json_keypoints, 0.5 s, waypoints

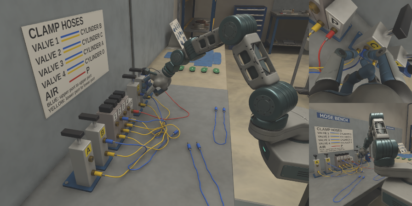R 694 -160 118, 62 -8 -78, -13 -99 0, 15, tips 0 -23 159, 23 0 157, 0 11 158, 23 0 99. Base. Camera 406 831 606, 22 -86 -46, -97 -24 -1
{"arm": {"points": [619.8, -149.9, 211.4, 696.3, -142.3, 117.6, 691.7, -177.2, 117.6], "thumb": [0.0, -23.1, 159.4], "index": [23.4, 0.0, 156.8], "middle": [0.0, 11.2, 157.5], "ring": [23.4, 0.0, 98.7]}, "base": [0.0, 0.0, 0.000]}

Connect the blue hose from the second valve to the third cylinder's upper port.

{"arm": {"points": [619.7, -149.1, 211.2, 696.2, -141.1, 117.5, 691.7, -175.7, 117.3], "thumb": [0.0, -18.3, 157.6], "index": [24.1, 0.0, 156.7], "middle": [0.0, 15.7, 158.7], "ring": [23.4, 0.0, 99.0]}}
